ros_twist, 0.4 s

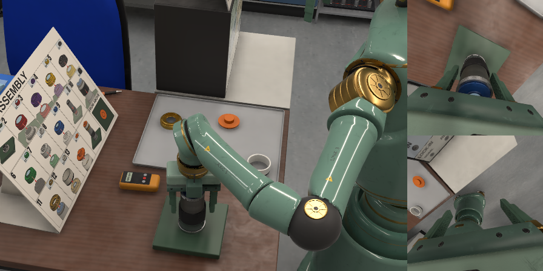R 380 -158 263, 0 0 -100, 0 -100 0, 110. L 352 486 81, 0 0 -100, -81 -58 0, 73. Base. Camera -87 1172 1032, 39 -63 -67, -84 -54 3

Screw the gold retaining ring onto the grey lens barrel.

right_twist: {linear: {x: 0.000, y: 0.000, z: 0.000}, angular: {x: 0.00, y: 0.00, z: 0.00}}
right_gripper: {position: 0.110}
left_twist: {linear: {x: -0.002, y: 0.000, z: 0.123}, angular: {x: 0.00, y: 0.00, z: 0.04}}
left_gripper: {position: 0.073}
cmd_vel: {linear: {x: 0.000, y: 0.000}, angular: {z: 0.000}}
